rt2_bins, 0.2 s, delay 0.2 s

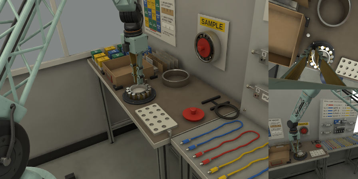R 612 612 69, 0 0 -100, 17 -98 0, 16. Camera 197 -421 646, 30 81 -50, 91 -40 -11

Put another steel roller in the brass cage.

0 128 128 128 128 128 128 216
